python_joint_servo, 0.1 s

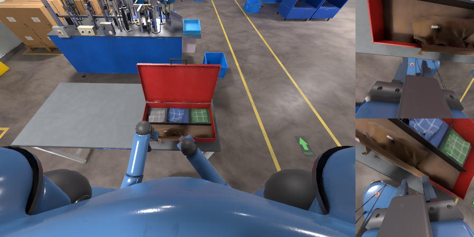R joints -39 -15 121 -17 -80 -3, 393 -43 924, 51 5 -86, 58 -75 30, 39. L joints -10 -8 121 1 -104 4, 400 160 925, 14 -3 -99, -9 -100 2, 36. Torso joints 759. Base. Head 0 58. Camera 99 0 1671, 53 0 -85, 0 -100 0
right.servo_j([-0.684, -0.265, 2.116, -0.295, -1.396, -0.061])
right.gripper.move(0.039)
left.servo_j([-0.166, -0.141, 2.104, 0.011, -1.821, 0.077])
left.gripper.move(0.036)
torso.move(0.759)
base.move(0.000, 0.000, 0.000)
head.move(-0.001, 1.013)

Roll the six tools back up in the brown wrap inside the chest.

right.servo_j([-0.721, -0.331, 2.119, -0.375, -1.275, 0.111])
right.gripper.move(0.038)
left.servo_j([-0.180, -0.144, 2.103, 0.006, -1.819, 0.054])
